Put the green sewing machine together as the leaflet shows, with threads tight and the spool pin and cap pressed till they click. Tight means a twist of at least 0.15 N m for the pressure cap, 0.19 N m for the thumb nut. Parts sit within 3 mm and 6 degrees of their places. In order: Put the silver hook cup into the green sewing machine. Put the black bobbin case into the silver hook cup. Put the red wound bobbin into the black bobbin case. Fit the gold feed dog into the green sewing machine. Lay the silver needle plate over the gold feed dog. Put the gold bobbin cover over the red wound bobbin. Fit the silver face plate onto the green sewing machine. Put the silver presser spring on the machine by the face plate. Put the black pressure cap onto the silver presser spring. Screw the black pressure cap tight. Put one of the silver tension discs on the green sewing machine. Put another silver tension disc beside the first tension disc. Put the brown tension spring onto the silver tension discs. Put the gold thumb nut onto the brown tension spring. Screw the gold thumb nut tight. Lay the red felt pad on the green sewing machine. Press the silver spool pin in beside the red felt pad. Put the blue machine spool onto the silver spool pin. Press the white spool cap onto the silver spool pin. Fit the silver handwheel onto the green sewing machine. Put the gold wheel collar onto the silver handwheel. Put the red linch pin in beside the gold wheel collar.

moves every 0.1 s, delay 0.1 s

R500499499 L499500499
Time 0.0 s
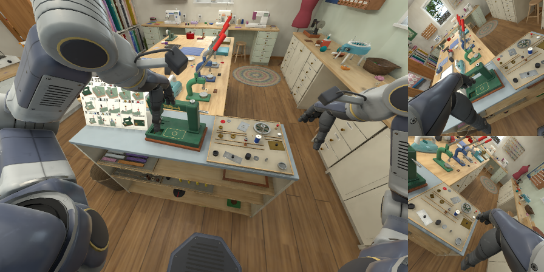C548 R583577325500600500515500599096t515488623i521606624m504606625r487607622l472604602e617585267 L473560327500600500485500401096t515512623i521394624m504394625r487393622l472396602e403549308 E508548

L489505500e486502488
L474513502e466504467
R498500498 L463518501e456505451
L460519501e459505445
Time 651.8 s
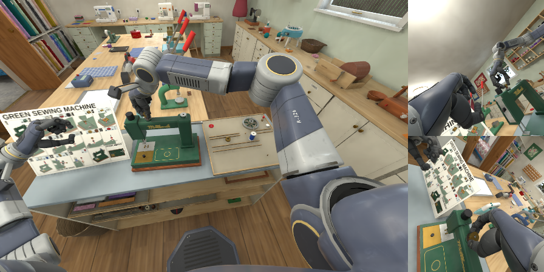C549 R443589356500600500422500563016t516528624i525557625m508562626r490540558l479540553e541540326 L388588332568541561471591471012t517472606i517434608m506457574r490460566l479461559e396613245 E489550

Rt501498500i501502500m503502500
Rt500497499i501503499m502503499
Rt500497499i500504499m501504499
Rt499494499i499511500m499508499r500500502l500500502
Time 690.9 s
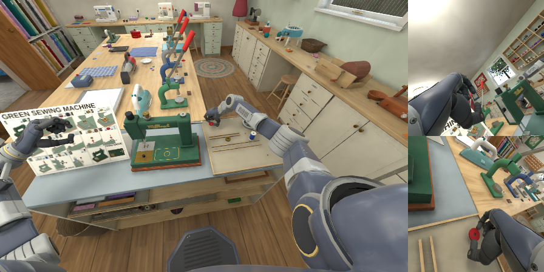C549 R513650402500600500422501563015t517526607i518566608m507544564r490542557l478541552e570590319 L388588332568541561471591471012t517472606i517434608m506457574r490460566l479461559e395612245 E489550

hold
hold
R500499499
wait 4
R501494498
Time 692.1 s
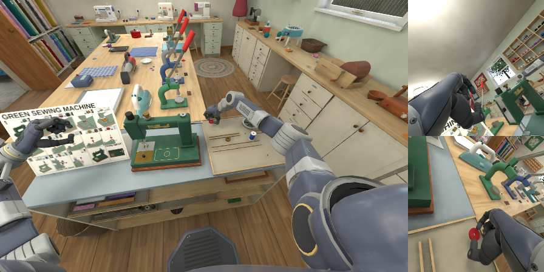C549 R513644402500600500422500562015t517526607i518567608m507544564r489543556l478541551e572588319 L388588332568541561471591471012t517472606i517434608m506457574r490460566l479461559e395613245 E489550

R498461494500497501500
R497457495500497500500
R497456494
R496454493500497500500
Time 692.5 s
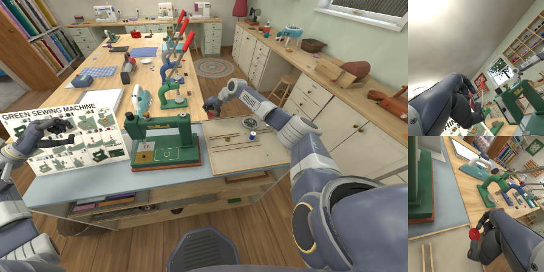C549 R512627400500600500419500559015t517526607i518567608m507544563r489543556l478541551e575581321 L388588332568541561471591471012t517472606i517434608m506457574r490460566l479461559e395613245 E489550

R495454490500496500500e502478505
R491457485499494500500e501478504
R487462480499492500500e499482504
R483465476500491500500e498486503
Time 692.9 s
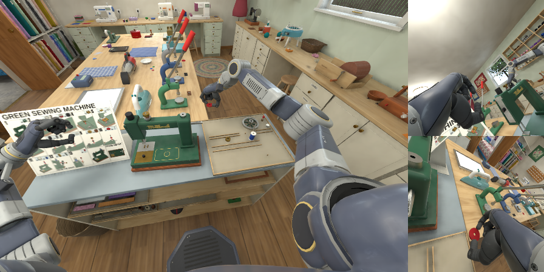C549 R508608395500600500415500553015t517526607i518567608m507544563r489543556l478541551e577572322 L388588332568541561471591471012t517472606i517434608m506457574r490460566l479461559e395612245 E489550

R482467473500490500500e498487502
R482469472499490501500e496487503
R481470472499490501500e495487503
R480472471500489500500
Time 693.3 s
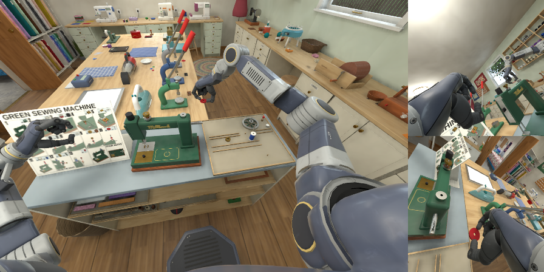C549 R499592382500600500407500538015t517526607i518566608m507544563r489543556l478541551e577564323 L388588332568541561471591471012t517472606i517434608m506457574r490460566l479461559e395613245 E489550

R478476471500489500500
R475488470500488501500
R473501469501488502500
R476508471501489502500
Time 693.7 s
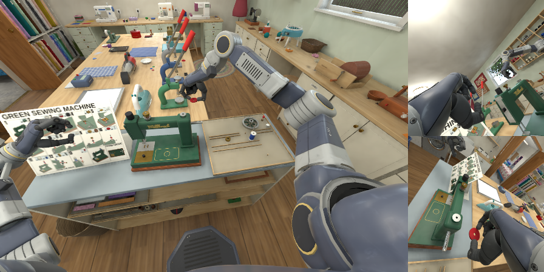C549 R488587369499600501402499521015t517526607i518566608m507544563r489543556l478541551e573563325 L388588332568541561471591471012t517472606i517434608m506457574r490460566l479461559e395612245 E489550

R480509475501491502500e495508501
R486512481500495502500
R492513488
R497510493
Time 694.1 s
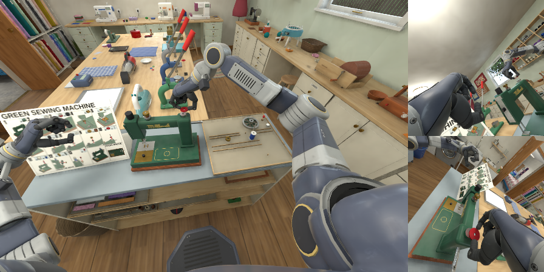C549 R480591361497600501401497512015t517526607i518566608m507544563r489543556l478541551e572567325 L388587332568541561471591471012t517472606i517434608m506457574r490460566l479461559e395612245 E489550

R499506496
hold
R501500499
hold
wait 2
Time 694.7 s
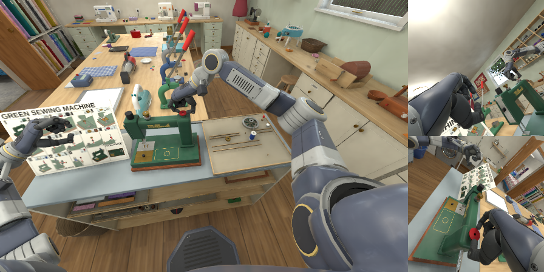C549 R480593361496600501401496512015t517526607i518566608m507544563r489543556l478541551e572568325 L388588332568541561471591471012t517472606i517434608m506457574r490460566l479461559e395612245 E489550

hold
hold
R501500499
hold
R500501499
R500502499
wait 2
Rt500503499i501493497m500501499l500500499
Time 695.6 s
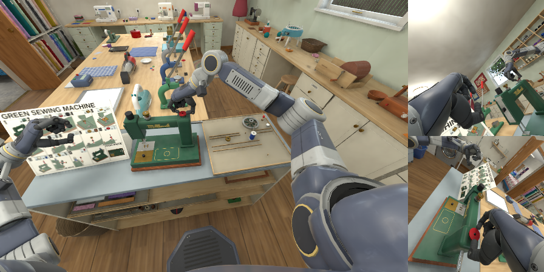C549 R479594361496600501401496512015t517526607i518566608m507544563r489543556l478541551e572568325 L388588332568541561471591471012t517472606i517434608m506457574r490460566l479461559e395612245 E489550

hold
hold
hold
hold
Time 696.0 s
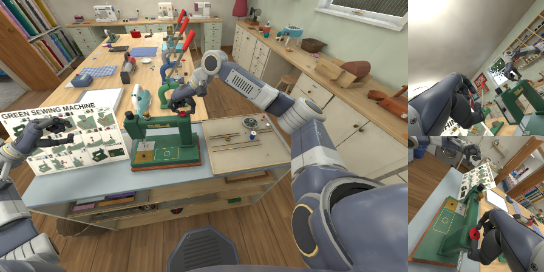C549 R479594361497600501401496512015t517526607i517566608m507545563r489543556l478541551e572568325 L388588332568541561471591471012t517472606i517434608m506457574r490460566l479461559e395612245 E489550

R502500499
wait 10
R502501499
R503501499
hold
hold
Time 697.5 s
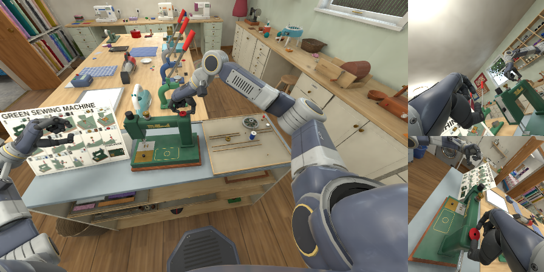C549 R480594361497600501401496512015t517526607i517566608m507545563r489543556l478541551e572568325 L388588332568541561471591471012t517472606i517434608m506457574r490460566l479461559e395612245 E489550

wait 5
Rt500501499i501496498
Rt499500500i500499500
Rt500498500i500502500
Rt500497500i500503500
Rt500495501i500505500
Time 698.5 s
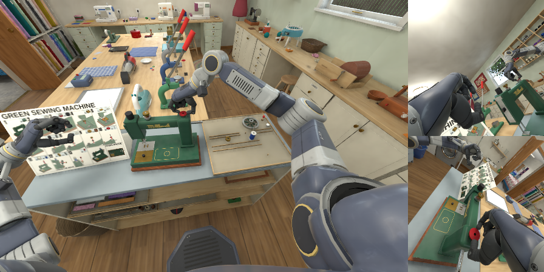C549 R480594361497600501401496512016t516525607i517567608m507545563r489543556l478541551e572568325 L388588332568541561471591471012t517472606i517434608m506457574r490460566l479461559e395612245 E489550

Rt500494500i499508500m500499503r500499502l500499501
R501499499t500496500i499506500m500499506r500500504l501498505
Ri499503499r500499505l501499504
Rm500500506r501497505l501498504
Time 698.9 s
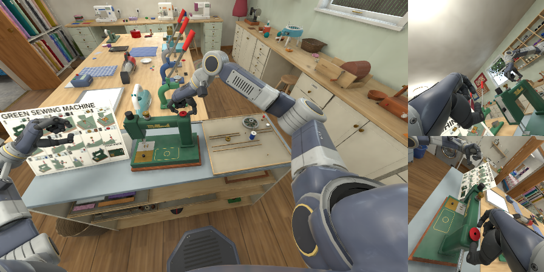C549 R480594361497600501401496512026t517519607i517575608m507544567r490543559l478540553e572568325 L388587332568541561471591471012t517472606i517434608m506457574r490460566l479461559e395612245 E489550

Rm500500505r501498504l501499504
R501498499m500499505r500498503
R501495499r500500502l500501503
R502491499r500500502l500500502
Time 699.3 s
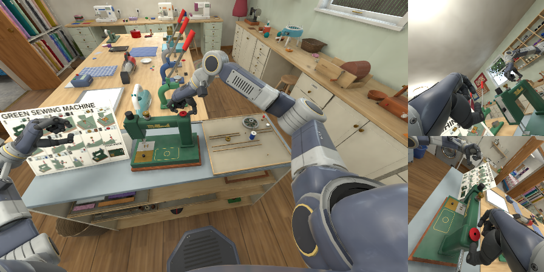C549 R480594361497600501401496512025t517519607i516575607m507544573r490540564l479539558e572568325 L388588332568541561471591471012t517472606i517434608m506457574r490460566l479461559e395612245 E489550

R503487499
R505483499l500500501
R507481499r500500501
R511482500e503488500
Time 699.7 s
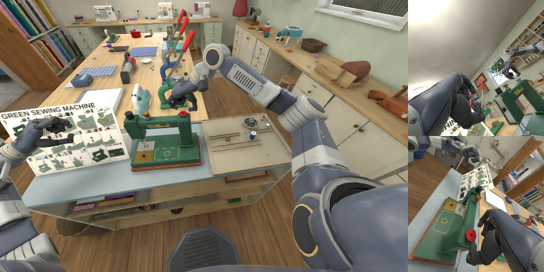C549 R481588361496600501401496512025t517519607i516575607m507543574r490540565l479539560e572565325 L388588332568541561471591471012t517472606i517434608m506457574r490460566l479461559e395612245 E489550

R514483502
R513488501
R507495500
hold
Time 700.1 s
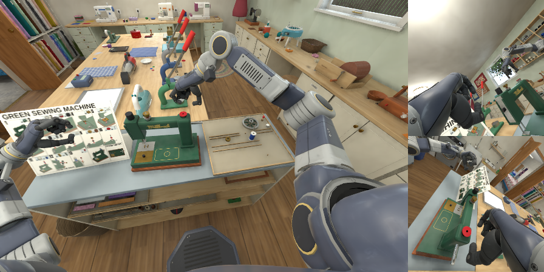C549 R485583361496600501401496513025t517519607i516575607m507543574r490540566l479539560e574563325 L388588332568541561471591471012t517472606i517434608m506457574r490460566l479461559e395612245 E489550

hold
hold
Rt500500501i500501503
Rt501496508i499507511
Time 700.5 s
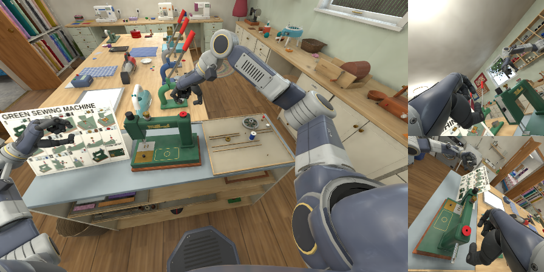C549 R485582361496600501401496512025t517519607i516575607m507543574r490540566l479539560e575563324 L388588332568541561471591471012t517472606i517434608m506457574r490460566l479461559e395612245 E489550

Rt503486515i498518516
Rt499475515i499524513
Rt498474508i500519506
Rt499484502i501509501
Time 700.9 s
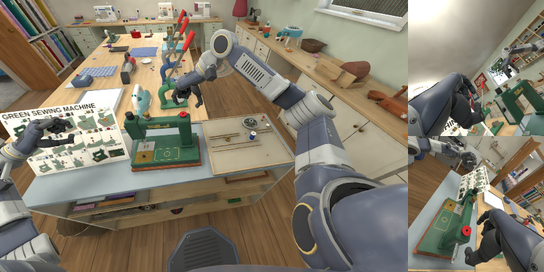C549 R485582361496600501401496512056t518500624i514598625m507543574r490540566l479539560e574563324 L388588332568541561471591471012t517472606i517434608m506457574r490460566l479461559e395612245 E489550

Rt499494499i501505499
Rt499498499
hold
hold
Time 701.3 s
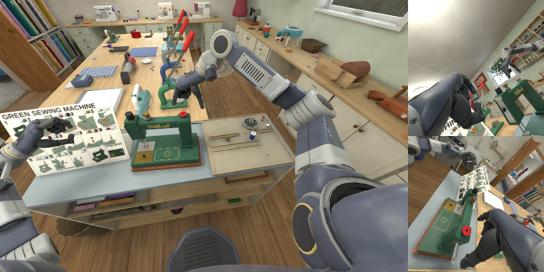C549 R485582361496600501401496512070t516489623i515605624m507543574r490540566l479539560e575563324 L388588332568541561471591471012t517472606i517434608m506457574r490460566l479461559e395612245 E489550

hold
hold
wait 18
R506500501t500512502i500495502
R512500502t500518502i500489502
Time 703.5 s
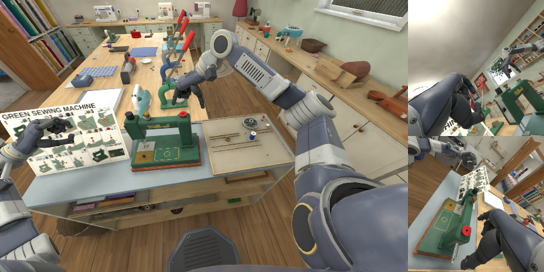C549 R486582362497600501401496512069t515490623i515605624m507543574r490540566l479539560e575563324 L388588332568541561471591471012t517472606i517434608m506457574r490460566l479461559e395612245 E489550

R518501505i500489501
R525503507500500499500t500512500i500488500
R534504509500501499500t499511500i499490500e517502493
R541505509t499514500i499488500e522503490
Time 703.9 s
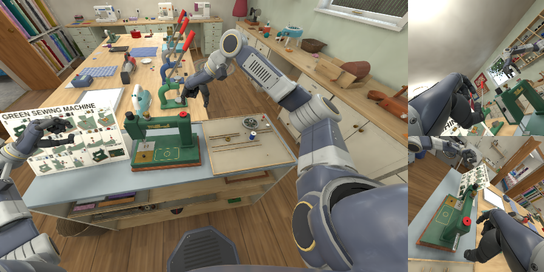C549 R494583364497600501401497512044t515508625i516591625m507543574r490540566l479539560e578564323 L388588332568541561471591471012t517472606i517434608m506457574r490460566l479461559e395612245 E489550

R545505509499501499500t500513500i500488500
R546505510499501499500t500510500i500489500
R547506511500501499500t500508500i500488500
R548506511500501499500t500507500i500488500e518501489
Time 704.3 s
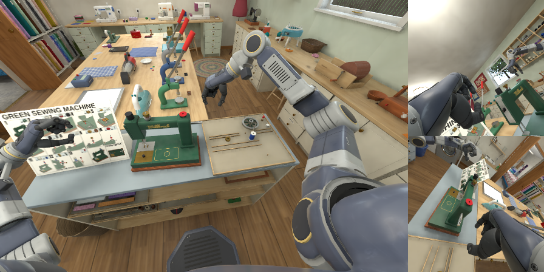C549 R514586369498600501401498514023t515522625i515576626m507543574r490540566l479539560e588566318 L388588332568541561471591471012t517472606i517434608m506457574r490460566l479461559e395612245 E489550

R547508511499501498500t501508498i501489498r500500499l500500499
R546511512t500502500i500496500r499500500
R542519511t501509498i501490498r500500499
R540525510t502520493i503479493m500500497r500500497l501501498
